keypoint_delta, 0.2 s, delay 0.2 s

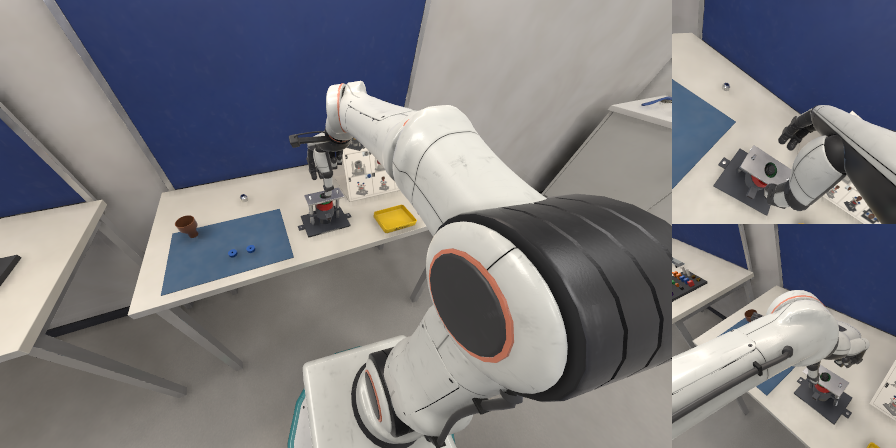R -42 414 588, 0 100 0, -35 0 94, 78, tips 21 17 177, 34 116 178, 9 116 178, -14 57 93, -30 55 85. Camera 592, 0 72 70, 100 0 0

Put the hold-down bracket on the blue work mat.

R499508498504500497501499506t500500500i500500500m500500500r500500500l500500500
